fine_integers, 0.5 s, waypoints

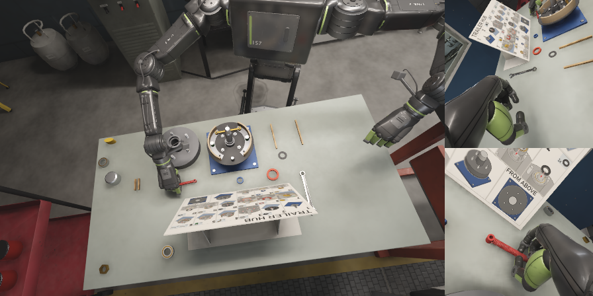R 614 -250 850, 2 6 -100, 89 45 4, 0, tips 18 38 105, 19 57 107, 7 44 64, -10 43 57, -22 41 52. L 320 403 1016, 0 1 -100, -77 64 0, 8, tips 17 -31 106, 18 -64 107, 6 -43 74, -10 -40 66, -22 -39 60. Base. Camera 763 86 1761, -35 -21 -91, -27 95 -11
61415,-25011,84980,-16426,-26589,-875,0,1758,3765,10489,1868,5713,10725,650,4443,6399,-1006,4274,5662,-2200,4130,5157,32039,40306,101631,-13262,28406,79,808,1735,-3061,10604,1765,-6395,10733,610,-4342,7377,-966,-4041,6556,-2160,-3913,5968,0,0,0

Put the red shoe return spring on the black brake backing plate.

61392,-25080,87457,-16453,-26603,-900,0,2064,5595,9362,2266,3941,9535,650,4540,6336,-1013,4291,5637,-2143,4127,5230,32031,40317,101629,-13291,28402,67,796,1739,-3069,10604,1722,-6354,10720,629,-4347,7321,-966,-4043,6569,-2136,-3911,5938,-16,62,-3
